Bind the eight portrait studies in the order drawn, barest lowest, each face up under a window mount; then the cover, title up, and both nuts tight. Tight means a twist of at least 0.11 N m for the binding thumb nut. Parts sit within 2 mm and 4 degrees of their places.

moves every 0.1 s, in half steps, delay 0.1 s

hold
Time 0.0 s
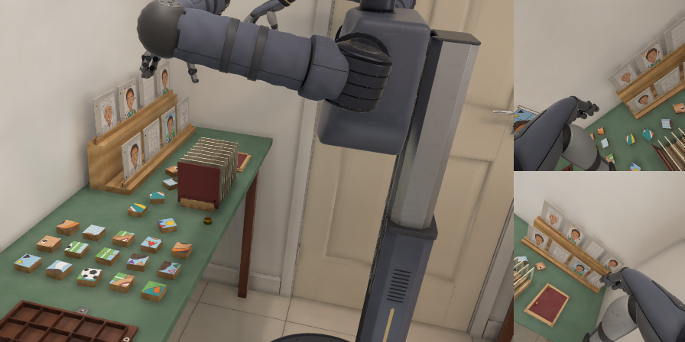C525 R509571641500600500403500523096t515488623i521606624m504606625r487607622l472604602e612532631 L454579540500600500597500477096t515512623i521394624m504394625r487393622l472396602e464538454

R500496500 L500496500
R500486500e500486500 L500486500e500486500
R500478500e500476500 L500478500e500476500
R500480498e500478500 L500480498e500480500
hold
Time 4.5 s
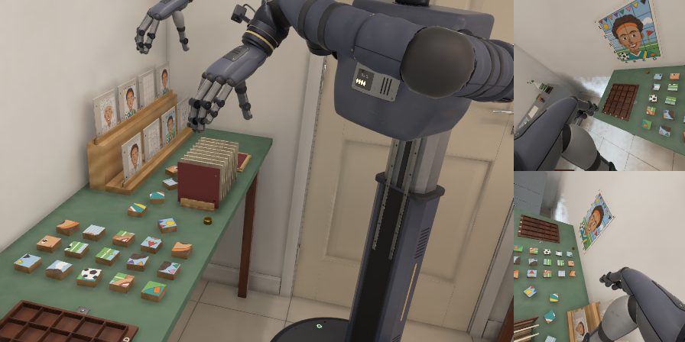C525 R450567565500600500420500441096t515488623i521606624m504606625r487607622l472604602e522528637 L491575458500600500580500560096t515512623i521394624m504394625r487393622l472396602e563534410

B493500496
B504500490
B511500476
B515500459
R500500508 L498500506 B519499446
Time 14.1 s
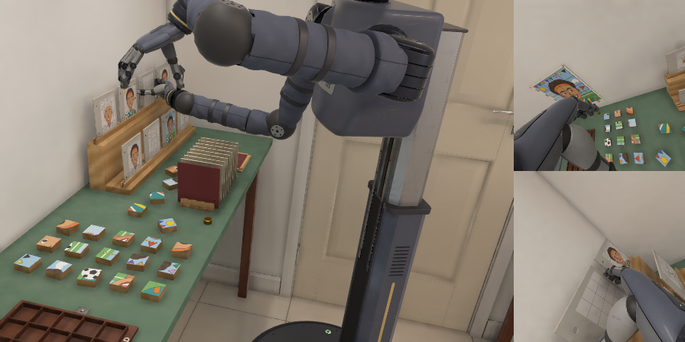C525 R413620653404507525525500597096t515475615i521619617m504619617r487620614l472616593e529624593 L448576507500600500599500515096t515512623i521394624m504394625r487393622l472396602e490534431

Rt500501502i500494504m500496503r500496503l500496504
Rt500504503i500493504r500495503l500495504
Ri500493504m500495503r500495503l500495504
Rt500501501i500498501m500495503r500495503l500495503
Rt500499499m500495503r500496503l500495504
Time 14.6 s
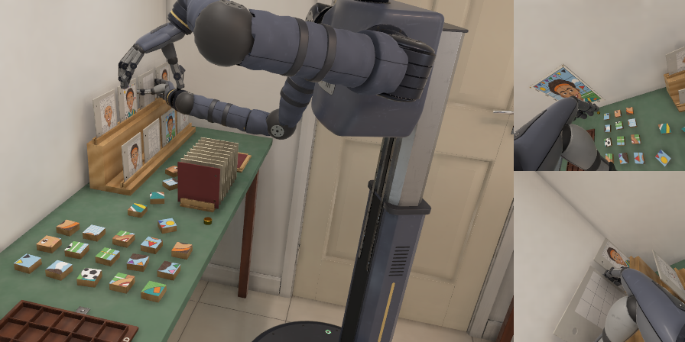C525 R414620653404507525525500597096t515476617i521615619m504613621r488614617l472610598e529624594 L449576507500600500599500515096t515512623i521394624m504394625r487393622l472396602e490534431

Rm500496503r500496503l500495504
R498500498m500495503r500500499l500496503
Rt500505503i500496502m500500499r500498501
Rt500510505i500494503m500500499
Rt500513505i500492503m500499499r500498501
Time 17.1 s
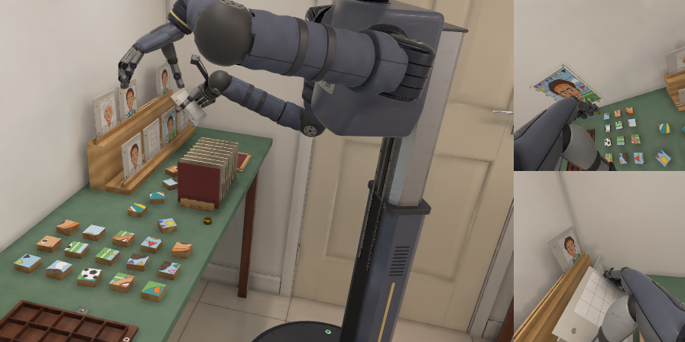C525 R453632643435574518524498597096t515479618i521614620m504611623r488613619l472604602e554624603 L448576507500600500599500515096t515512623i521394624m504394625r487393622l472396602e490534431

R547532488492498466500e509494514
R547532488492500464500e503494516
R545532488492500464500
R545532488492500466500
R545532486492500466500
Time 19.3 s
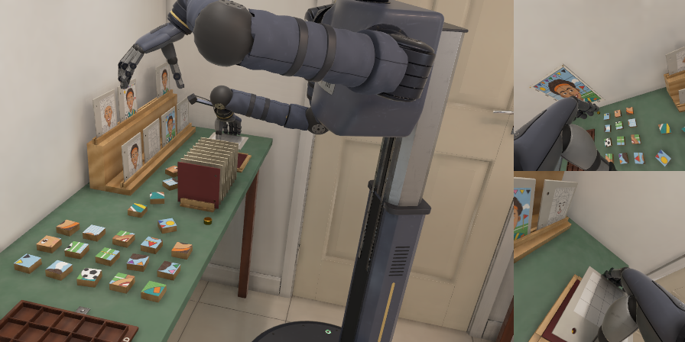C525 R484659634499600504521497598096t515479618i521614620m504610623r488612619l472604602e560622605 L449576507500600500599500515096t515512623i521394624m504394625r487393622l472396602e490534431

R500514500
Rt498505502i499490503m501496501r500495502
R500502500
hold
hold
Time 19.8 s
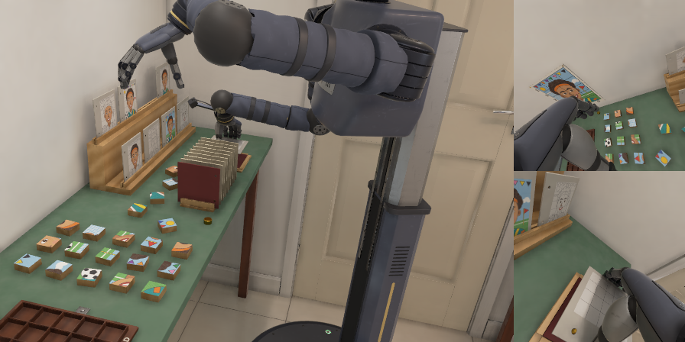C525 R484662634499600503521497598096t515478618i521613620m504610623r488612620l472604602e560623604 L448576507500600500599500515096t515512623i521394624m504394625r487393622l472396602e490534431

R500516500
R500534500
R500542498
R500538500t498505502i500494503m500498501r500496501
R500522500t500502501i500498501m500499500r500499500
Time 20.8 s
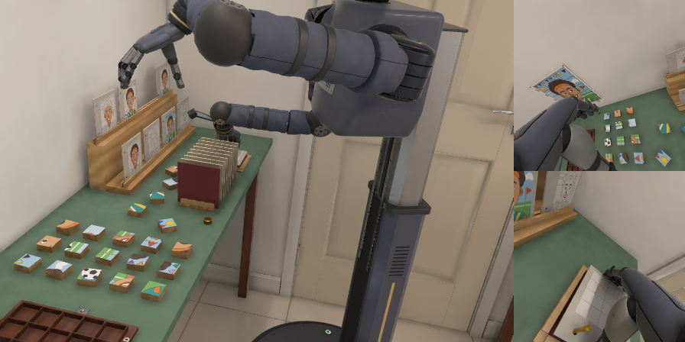C525 R484671634499600504521497598096t514475616i521616618m504613621r487615618l472605601e560623603 L448576507500600500599500515096t515512623i521394624m504394625r487393622l472396602e490534431

Rt500498499r500506495
R500500500t500501500m500505497
hold
hold
R500476500l499504497
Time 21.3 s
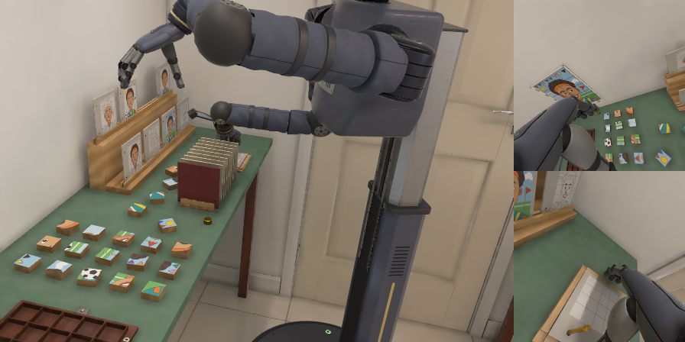C525 R484671634499600504521497598096t515474614i521620615m504621616r487622612l473612596e560623603 L448576507500600500599500515096t515512623i521394624m504394625r487393622l472396602e490534431

R500452500t500499500
R500434500500500502500l499504496
R500428498500500504500t500498499i500501499m500501499r500501499l499504496
R502440496502498510500t500499499e513494513
R504460492501494520500t500499499i500502499m500502499r500501499
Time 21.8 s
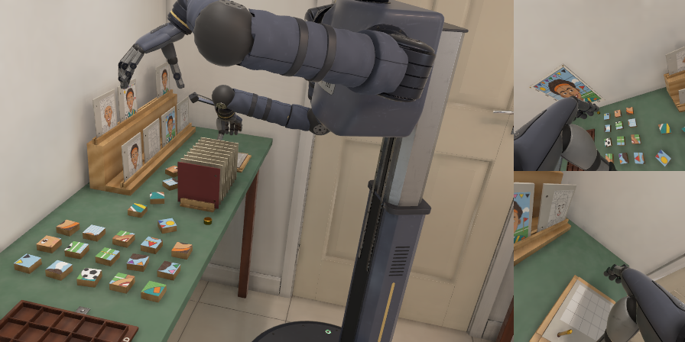C525 R484655633494600504521497598096t515472614i521621614m504621616r487622612l472616593e561622605 L448576507500600500599500515096t515512623i521394624m504394625r487393622l472396602e490534431

R507478488503492528500
R507490486502492532500
R507494486502492534500
R507494486502492536500
R507496484504492536500e571480477
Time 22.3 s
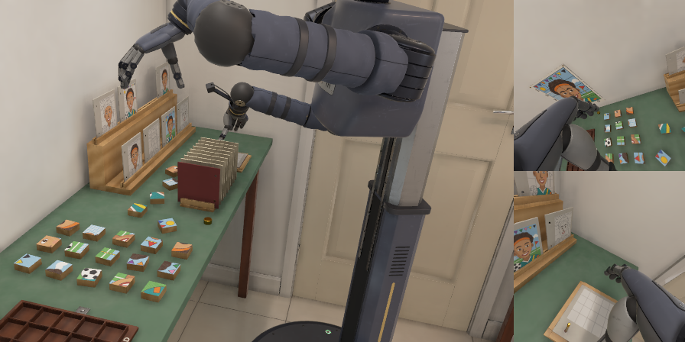C525 R484651630465594504513501599096t515472614i521622614m504623615r487623611l472617592e578620600 L448576507500600500599500515096t515512623i521394624m504394625r487393622l472396602e490534431

R507496486504492536500e569476481
R505494486502492536500e564470491
R505494486502492536500e560462503
R505496484504490534500e556460507
R505496484502490534500e550464500
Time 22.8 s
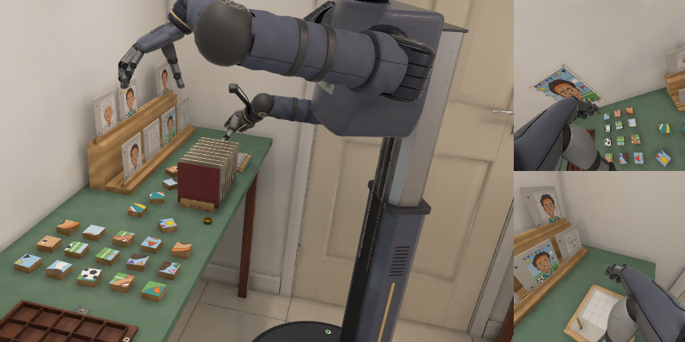C525 R484649626436577503505500600096t515472614i521622614m504623615r487623611l472617592e595611599 L449576507500600500599500515096t515512623i521394624m504394625r487393622l472396602e490534431

R505496484500486534500e545470488
R503496484499482530500e541478470
R503494486497478524500e535478482
R503494486495472518500e528468509
R501494488495468514500e522460537
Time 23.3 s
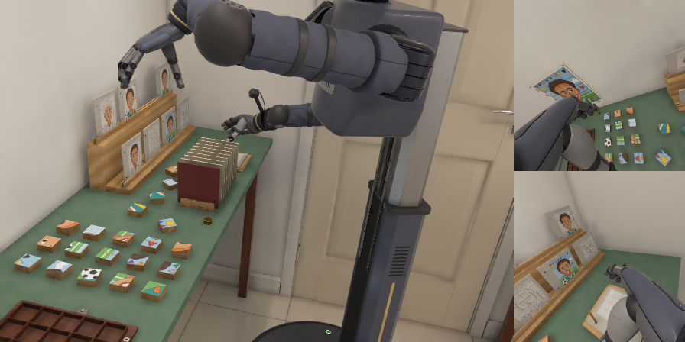C525 R485647621420559488486502599096t515472614i521622614m504623615r487623611l472617592e605604597 L449576507500600500599500515096t515512623i521394624m504394625r487393622l472396602e490534431

R500496490494466510500e516458551
R500496490494466508500e510460553
R499494488494466508500
R499494486494466508500
R499494486494464508500
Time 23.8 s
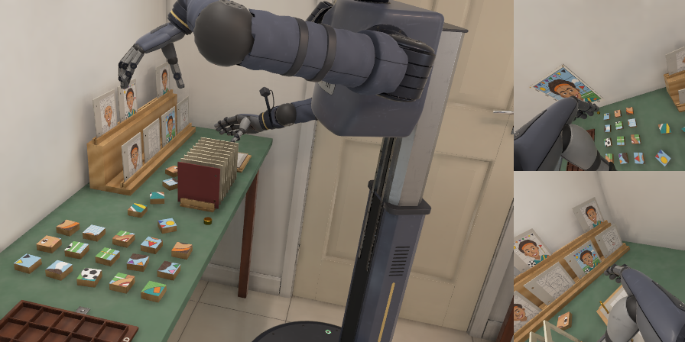C525 R484645617424551459455505589096t515472614i521622614m504623615r487623611l472617592e607593610 L449576507500600500599500515096t515512623i521394624m504394625r487393622l472396602e490534431

R499496488494464508500
R499496488494466508500
R497496486494466508500
R497496484494466508500
R497496484494466508500e474496531
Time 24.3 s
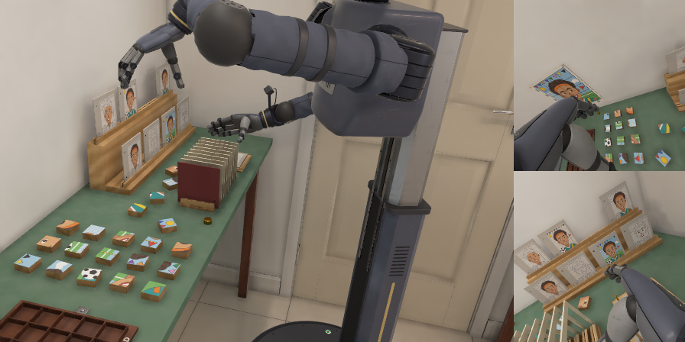C525 R484644612439542433428505569096t515472614i521622614m504623615r487623611l472617592e602588621 L448576507500600500599500515096t515512623i521394624m504394625r487393622l472396602e490534431

R497496484494466508500e471502527
R495496484494464508500
R495496482494464508500
R495496482494466508500
R495496482494468508500
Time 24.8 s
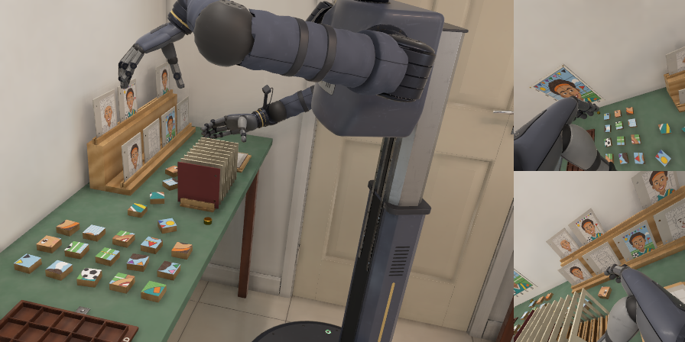C525 R484643606462534414409503541096t515472614i521622614m504623615r487623611l472617592e592588629 L448576507500600500599500515096t515512623i521394624m504394625r487393622l472396602e490534431

R497498484494472506500
R497498488496478506500
R498498494498486504500
hold
hold
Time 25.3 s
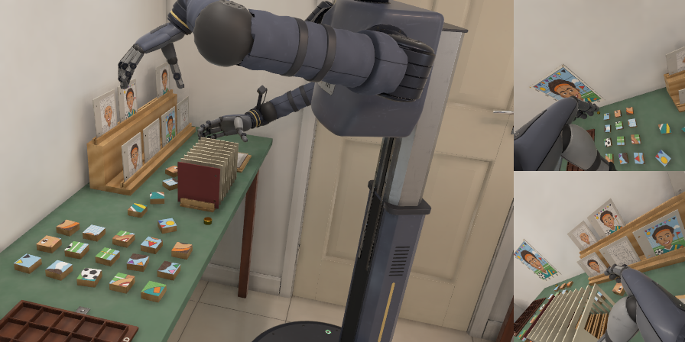C525 R484642603476529407403500525096t515472614i521622614m504623615r487623611l472617592e586589633 L448576507500600500599500515096t515512623i521394624m504394625r487393622l472396602e490534431

R499508484
R496514468
R494514464
R494510466
R495508472
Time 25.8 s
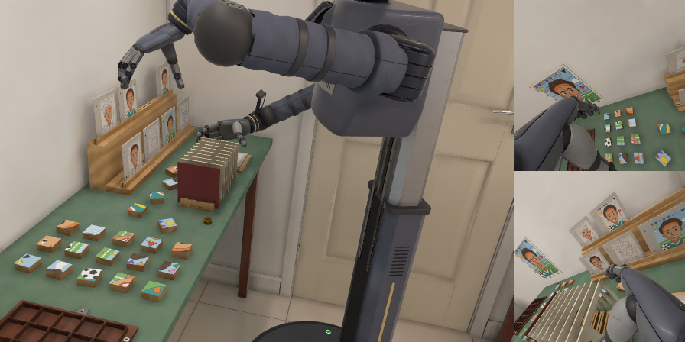C525 R483645596476529407403500525096t515472614i521622614m504623615r487623611l472617592e585592631 L448576507500600500599500515096t515512623i521394624m504394625r487393622l472396602e490534431

R495504480
R499502488
R500500496
hold
Rt500503502i500494504m500495503r500496503l500495504
Rt500505504i500493505m500494504l500494505
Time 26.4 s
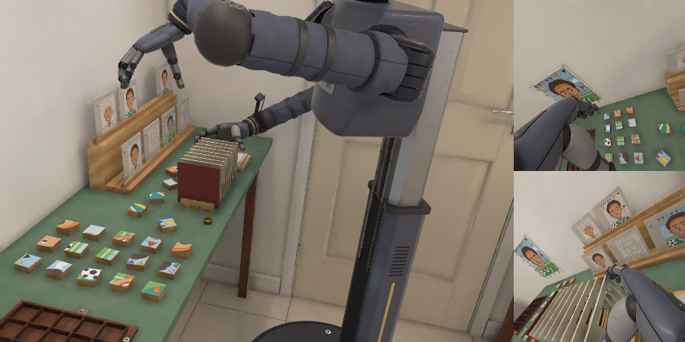C525 R482646593476529407403500525096t515472614i521622614m504623615r487623611l472617593e585593631 L448576507500600500599500515096t515512623i521394624m504394625r487393622l472396602e490534431

Ri500493504r500496503l500495504
Ri500494504m500495504r500496503l500493505
Rt501497497i500499500m500495503r500496503l500492505
Rm500495503r500495503
Rm500494503r500495503
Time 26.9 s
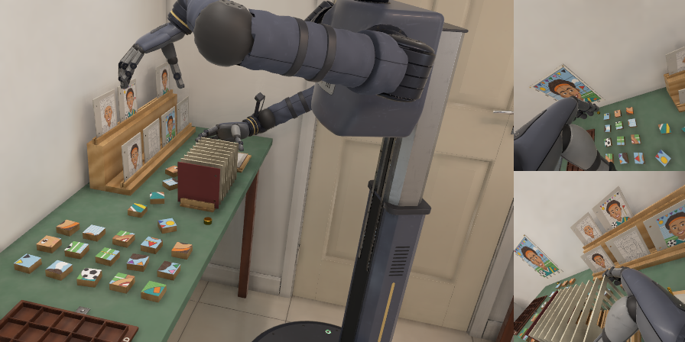C525 R482646594476529407403500525096t515474615i521616618m504614621r487616617l472603603e585593631 L448576507500600500599500515096t515512623i521394624m504394625r487393622l472396602e490534431

Rm500495503r500495503
Rt500500501m499500500r500501500l500504498
Rt500504503i500498501m500500499r500499500l500506497
R502496502498500500500t500508504i500496502m500499499r500498501
R502492506494500500500t500509504i500495502m500497500r500497501
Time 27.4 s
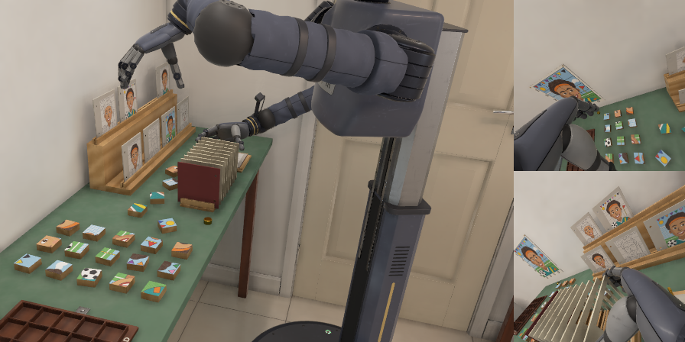C525 R482645593476529407403500525096t515476616i521615618m504612622r488613618l472605602e585593631 L448576507500600500599500515096t515512623i521394624m504394625r487393622l472396602e490534431

R502480506m500496501e506496500
R500470504t499506502i500493503m500493502r500496501l499499500
R502466508
R505468518
R509472528502506500500
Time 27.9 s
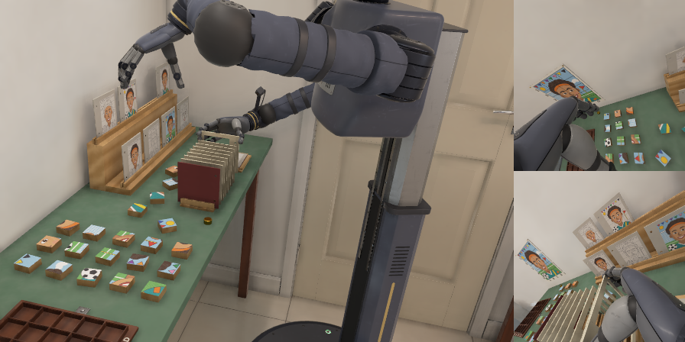C525 R483639596476527407403501525096t516479618i521614619m504611623r487613618l472602604e587589633 L448576507500600500599500515096t515512623i521394624m504394625r487393622l472396602e490534431

R509474530502514498500
R509478524504524494500
R507482516506530492500t497504501
R505484512506534492500
R504484510506536492500
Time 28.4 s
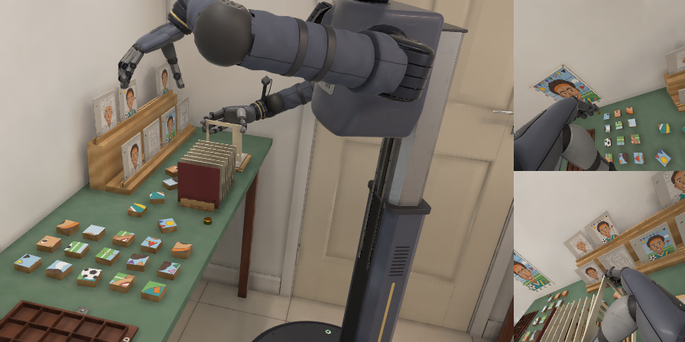C525 R484633603460532414410503543096t516479618i521614619m504610623r487613618l472601604e597582630 L449576507500600500599500515096t515512623i521394624m504394625r487393622l472396602e490534431

R504484510506534492500
R504486510506532492500
R502492508504526492500
R500494506504518496500
R498490508504514500500
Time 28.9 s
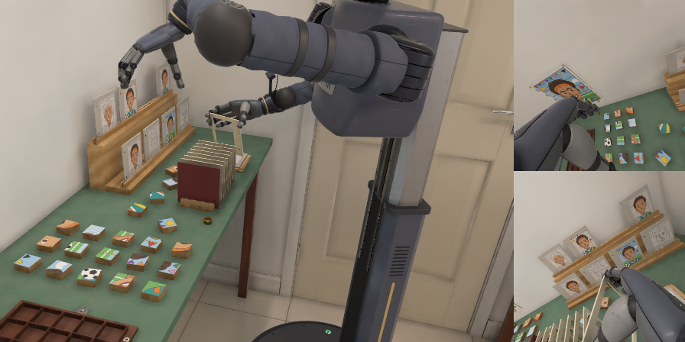C525 R484630606440540431426506567096t515479618i521614619m504610623r487613618l472601604e604579625 L449576507500600500599500515096t515512623i521394624m504394625r487393622l472396602e490534431

R498488508502514500500
R500494506502516496500e511506482
R500496506504522492500e518520467
R500494508506528490500
R497490512506532492500r501496502
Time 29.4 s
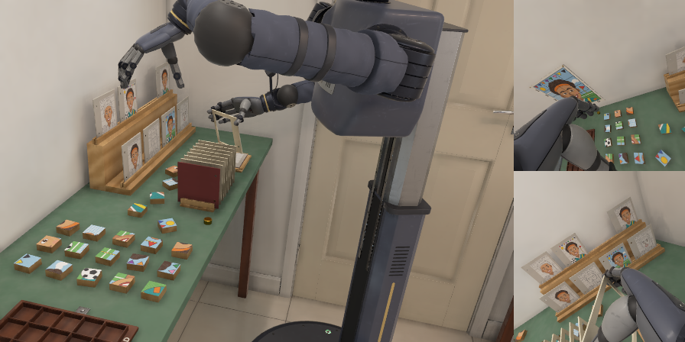C525 R483628609431545444440506579096t515479618i521614619m504610623r487613618l472601604e608583617 L448576507500600500599500515096t515512623i521394624m504394625r487393622l472396602e490534431

R495490514506534492500
R493494514508536492500
R493496516508534492500r500494502
R493500516506534490500e481560447
R491502514506534490500e470556461
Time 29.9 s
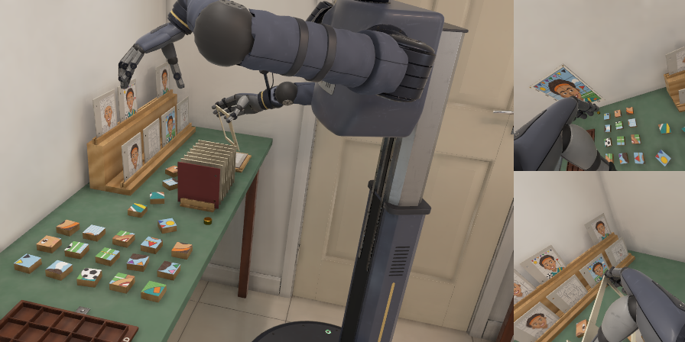C525 R482627614421554472468503595096t515479618i521614619m504610623r487612619l472602604e607599601 L449576507500600500599500515096t515512623i521394624m504394625r487393622l472396602e490534431

R491504516506534490500e463550476
R491508516507530486500e456542494
R491512518505526480500e447540510
R489514519503522474500e441538517
R489516519500516468500e437534529
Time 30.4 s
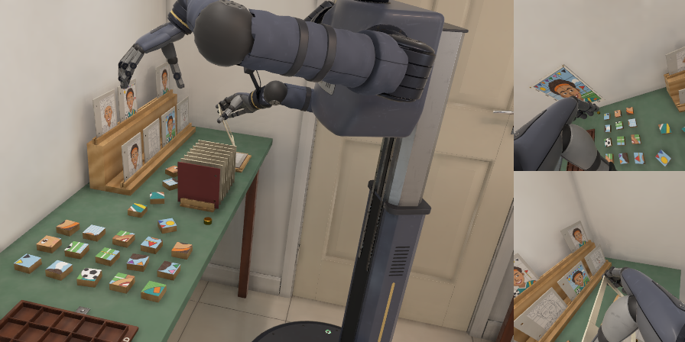C525 R480629619424566497497500600096t515478618i521613619m504610623r487612619l472602604e595611600 L449576507500600500599500515096t515512623i521394624m504394625r487393622l472396602e490534431

R491518518498510466500
R491520518498506464500
R491522518498506464500
R491524518498506464500
R493526516498506464500e431512529
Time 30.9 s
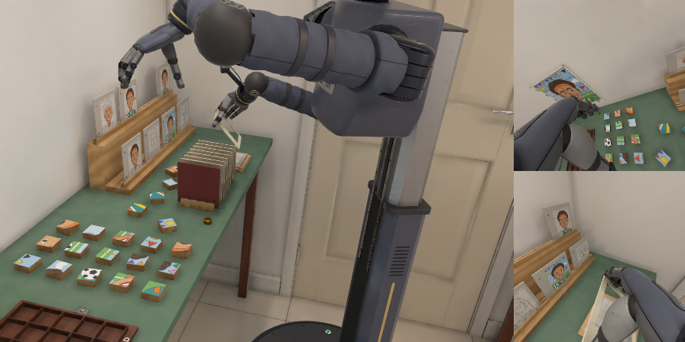C525 R478636625449586502506501600096t515478618i521613619m504610623r487612619l472602604e577617607 L449576507500600500599500515096t515512623i521394624m504394625r487393622l472396602e490534431

R491526516496506464500e431508529
R491526518496508464500e431506523
R491528518498508464500
R491528518498506464500
R491528518498506464500
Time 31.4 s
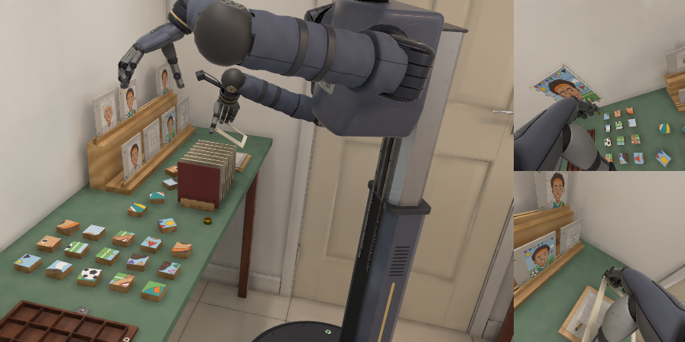C525 R477644629481598502513501599096t515478618i521613619m504610623r487612619l472602603e558618613 L448576507500600500599500515096t515512623i521394624m504394625r487393622l472396602e490534431

R489528519498506466500e438506499
R489528519498506466500e431538429
R491530518496506466500e427546396
R493532512496506468500e432526423
R493532512499506472500e444508455
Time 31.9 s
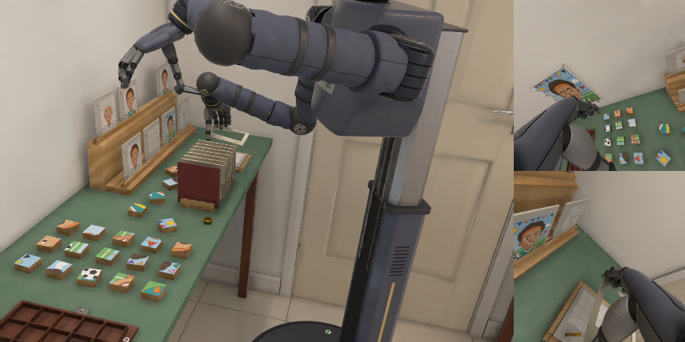C525 R475652634514599498519500598096t516478618i521613619m504610623r487612619l472602603e540625599 L448576507500600500599500515096t515512623i521394624m504394625r487393622l472396602e490534431

R496530510501504480500e465504472
R500524506500502490500e483504481
R502514502
hold
hold
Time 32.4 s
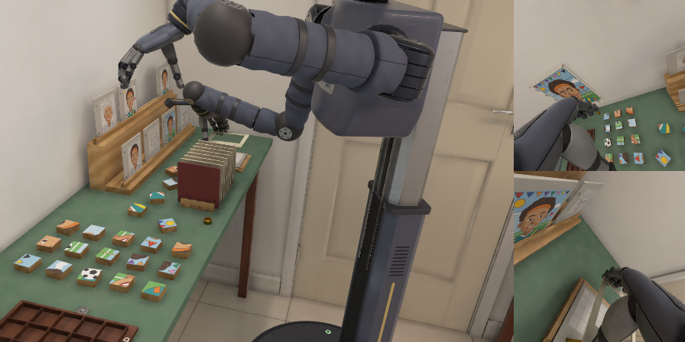C525 R475658636526597497521497598096t516478618i521613619m504610623r487612619l472603603e535626594 L448576507500600500599500515096t515512623i521394624m504394625r487393622l472396602e490534431

hold
R498504500502500504500
R498510502502500506500e505506482
R500512502e501506476
R500512500e499504480
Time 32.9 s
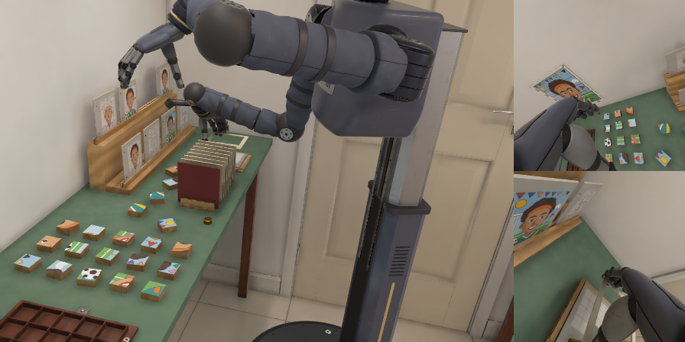C525 R475659636523597498521497598096t516478618i521613619m504610623r487612619l472603603e535627591 L448576507500600500599500515096t515512623i521394624m504394625r487393622l472396602e490534431

R500514498e501502488
R500514500
hold
R502504500
hold
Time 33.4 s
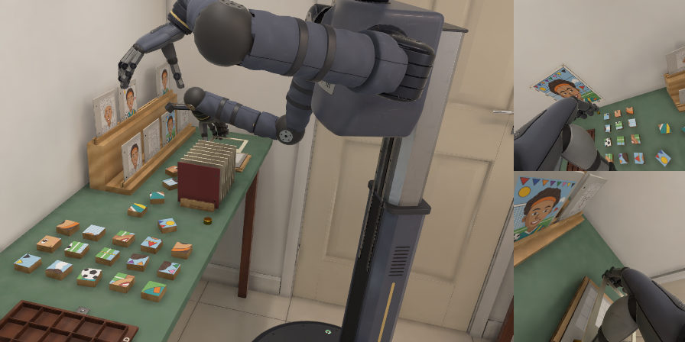C525 R475662636523597498521497598096t515478618i521613619m504610623r487612619l472603603e536627590 L448576507500600500599500515096t515512623i521394624m504394625r487393622l472396602e490534431

R500500500
R500502500
R500514500
R500530500
R500538500
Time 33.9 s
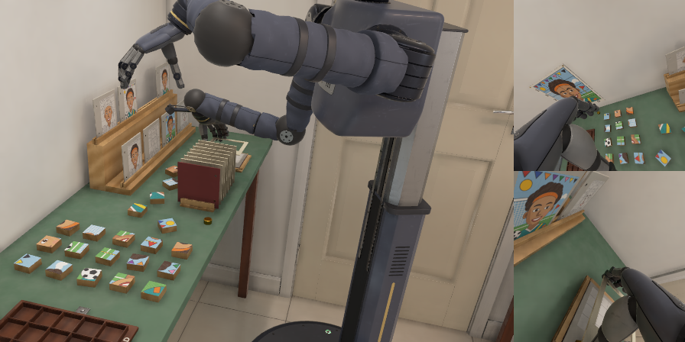C525 R475666636523597498521497598096t516478618i521613619m504610623r487612619l472603603e536627589 L448576507500600500599500515096t515512623i521394624m504394625r487393622l472396602e490534431

R500536500t500504502i499495502m501496501r501496501
R500520500t500501501i500498501m500499501r500499500l500501500
Rt499499500i500501500m500501500r500501500
Rt502498499i500502499m500502499r500502499l500501499
Rt502497498i500503497m500503497r500503498l500503498
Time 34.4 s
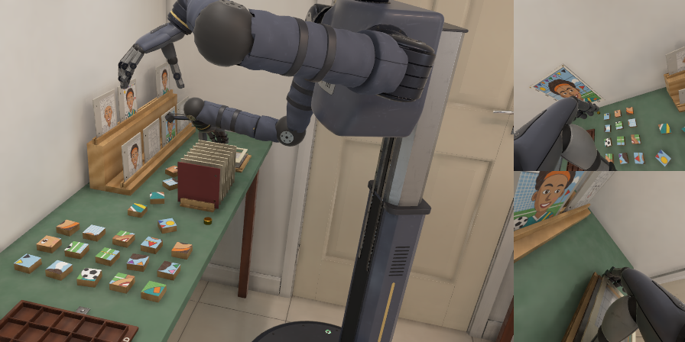C525 R475670636523597498521497598096t516476617i521615619m504612623r487613619l472604603e536627588 L448576507500600500599500515096t515512623i521394624m504394625r487393622l472396602e490534431

Rt500496497i500504496m500504496r500504497l500504497
Rt496496497i500505496m500508494r500508494l500510493
Rt498499499i500503499l500510492
Rm500505497r500504497l500509493
hold
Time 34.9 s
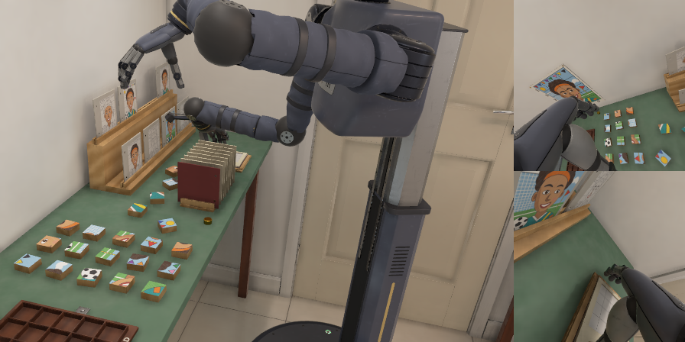C525 R475670636523597498521497598096t515473615i521620615m504620616r487622612l472614595e536627588 L448576507500600500599500515096t515512623i521394624m504394625r487393622l472396602e490534431

hold
R500476500
R500450498
R498432498500500502500
R496428496502500506500t500501500i500499501r500498501l500499500
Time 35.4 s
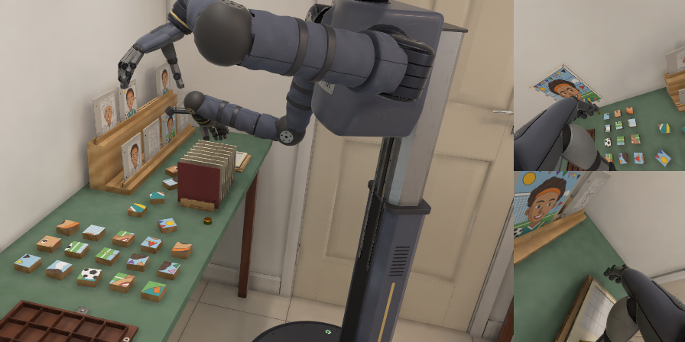C525 R475661636523597498521497598096t515473615i521620615m504621616r487622612l472617593e535627589 L448576507500600500599500515096t515512623i521394624m504394625r487393622l472396602e490534431

R488440491503500514500t500505502i500497501m500499500
R481458487505500520500t500501500i500499501m500501500
R475474481505500526500m500499501l499502498
R471482479506500532500t500499500e515506481
R469486476508500534500
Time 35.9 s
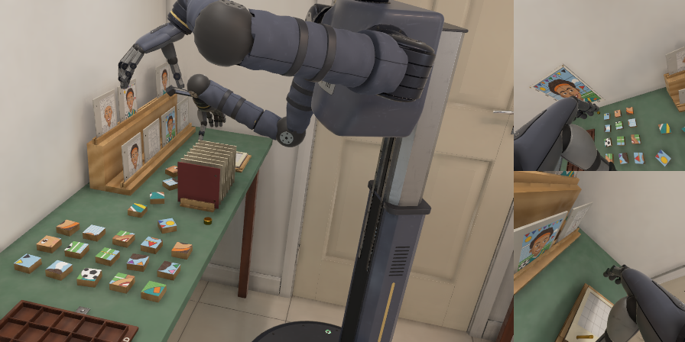C525 R468650632501600503522497598096t515475615i521619616m504620617r487620613l472614595e537628586 L448576507500600500599500515096t515512623i521394624m504394625r487393622l472396602e490534431

R469488476508500536500
R469488478506500536500
R469488478506500534500e524504491
R469488476508500534500e528502509
R469488478508500534500e529500517
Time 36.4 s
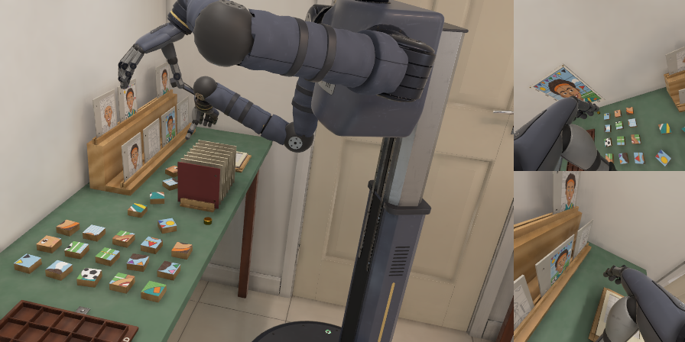C525 R458647626469594510523497597096t515475616i521619616m504620617r487620613l472614595e543629582 L448576507500600500599500515096t515512623i521394624m504394625r487393622l472396602e490534431

R469488478506500534500e527498517
R469488478506500536500e525498519
R469490478508500536500e523498521
R467490476508500534500e517496523
R467490478506500534500e513494523
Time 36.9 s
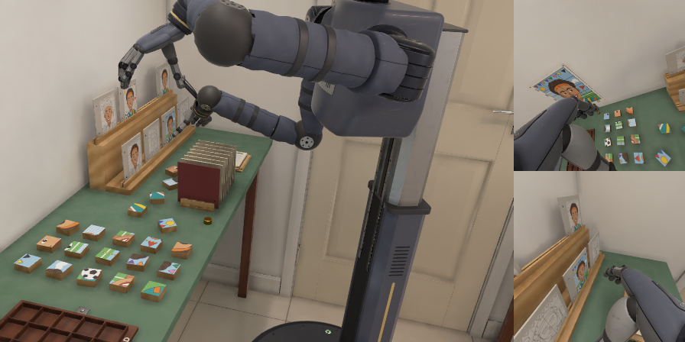C525 R448643620440578517524498597096t515475616i521619616m504620617r487620613l472614595e549629588 L449576507500600500599500515096t515512623i521394624m504394625r487393622l472396602e490534431

R467492478506500534500e509494522
R469492478508500534500e505496520
R467490478508500536500e502500506
R467490478506500536500e498502490
R467490478506500534500e495504484
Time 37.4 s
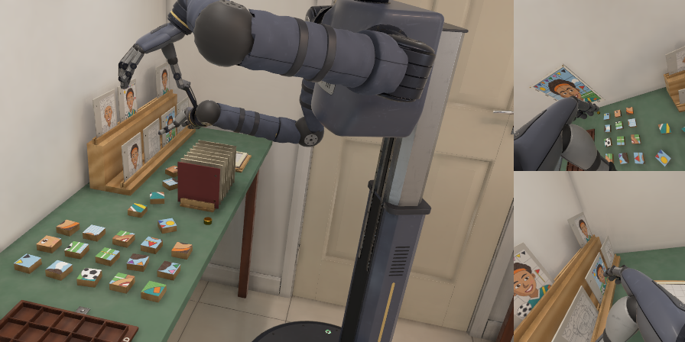C525 R438640615418553521525499597096t515475616i521619616m504620617r487620613l472614595e550628590 L448576507500600500599500515096t515512623i521394624m504394625r487393622l472396602e490534431

R473492481507500528500e493504486
R479494485505500522500
R488496491501500514500
R496500498
R500500500
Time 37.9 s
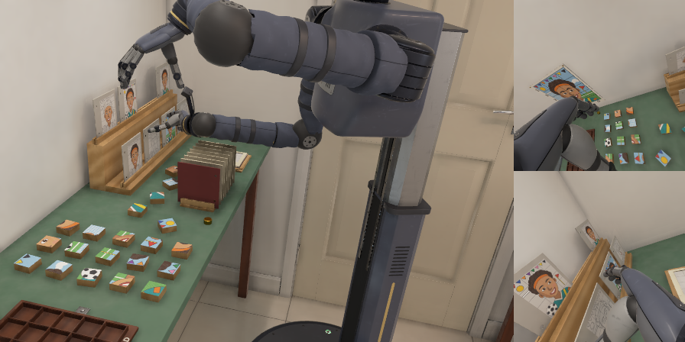C525 R433638611410537523525500597096t515475616i521619616m504620617r487620613l472614595e548629588 L448576507500600500599500515096t515512623i521394624m504394625r487393622l472396602e490534431

hold
R498502500
R486514503502500500500
R474524509
R467526510
R468520508
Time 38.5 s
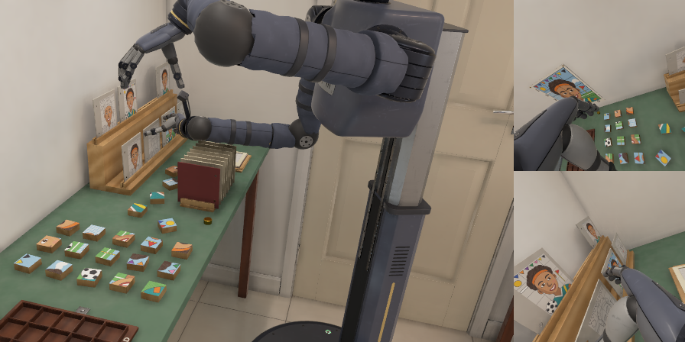C525 R428642613410537523525500597096t515475616i521619616m504620617r487620613l472614595e544629587 L448576507500600500599500515096t515512623i521394624m504394625r487393622l472396602e490534431

R474512507
R478504505
R488502503
hold
hold
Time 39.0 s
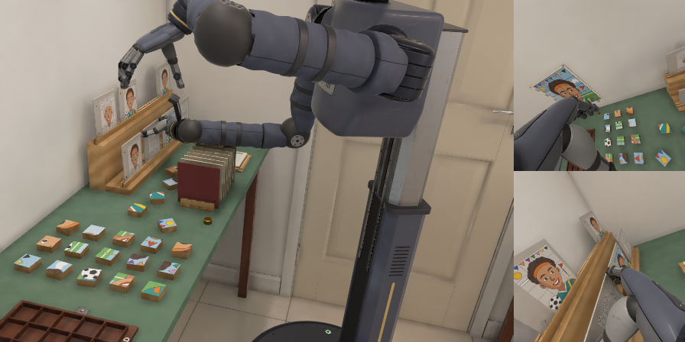C525 R424644614410537523525500597096t515475616i521620616m504620617r487620613l472614595e539628587 L449576507500600500599500515096t515512623i521394624m504394625r487393622l472396602e490534431

Ri501497501m500496503r500497503l500492506
Rm500495503r500496503l500488508
Rm500495503r500496503l500490507
Ri499500500m500495503r500495503
Ri500501500m500496503r500495503l499495502
Rm500496503r500495503l500496502
